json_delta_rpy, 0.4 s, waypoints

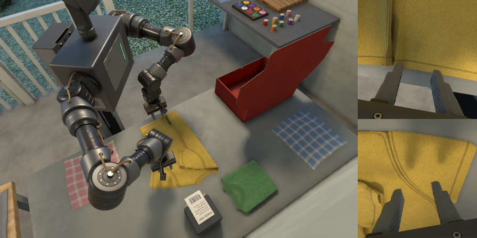R 390 -348 842, 4 2 -100, -87 -50 -5, 40. L 293 -47 841, 2 3 -100, -82 -58 -3, 40. Base. Camera 550 -700 1777, -12 56 -82, 99 14 -5

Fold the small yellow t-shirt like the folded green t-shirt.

{"right": {"position": {"x": -3.5, "y": -2.0, "z": 0.9}, "rotation": {"roll": 0.2, "pitch": -0.3, "yaw": 0.0}}, "left": {"position": {"x": -2.2, "y": -1.4, "z": 1.1}, "rotation": {"roll": 0.1, "pitch": -0.2, "yaw": 0.0}}, "base": {"forward": -35.0, "left": 3.0, "turn_left": -10.1}}
